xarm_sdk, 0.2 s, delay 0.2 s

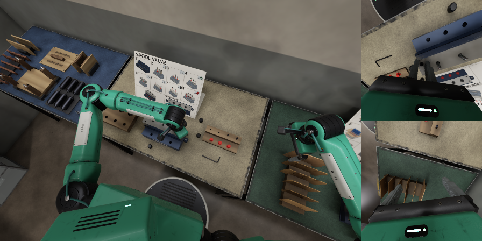R 507 -436 231, 0 0 -100, 95 32 0, 110. L 449 34 135, 0 0 -100, 61 79 0, 18. Base. Camera 209 -113 942, 36 18 -92, 31 -95 -7
right.set_servo_cartesian([506.5, -436.3, 230.8, -180.0, 0.1, 108.9])
right.set_gripper_position(850)
left.set_servo_cartesian([449.4, 33.5, 135.3, 180.0, -0.1, 142.1])
left.set_gripper_position(138)
base.move(0.0, 0.0, 0.0)

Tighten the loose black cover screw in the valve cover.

right.set_servo_cartesian([506.6, -436.2, 231.0, -180.0, 0.1, 108.9])
left.set_servo_cartesian([449.8, 33.4, 135.5, 180.0, -0.2, 192.0])
base.move(0.1, 0.1, 0.0)
